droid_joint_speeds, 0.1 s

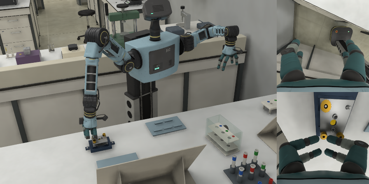R joints -12 144 -61 123 -37 17 165, 192 -558 51, -4 -14 -99, 96 -29 0, 14, tips 19 -15 109, 19 16 109, -19 11 108, -19 -11 108. L joints 97 110 -77 134 -78 106 -64, 279 402 211, 0 0 -100, 0 -100 0, 112, tips 19 66 131, 19 -66 131, -19 -66 131, -19 66 131. Torso joints 756. Base. Camera 1361 -1053 988, -72 50 -48, 59 81 -4

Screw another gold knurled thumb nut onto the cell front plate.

[0.00, 0.00, 0.00, 0.00, 0.00, 0.00, 0.00, 0.88, 0.000, 0.000, 0.000, 0.000, -0.002, 0.011, 0.000, -0.002, 0.010, 0.000, -0.008, 0.010, 0.00, 0.00, 0.00, 0.00, 0.00, 0.00, 0.00, 0.00, 0.000, 0.000, 0.000, 0.000, 0.000, 0.000, 0.000, 0.000, 0.000, 0.000, 0.000, 0.000, 0.000, 0.000, 0.000, 0.00]
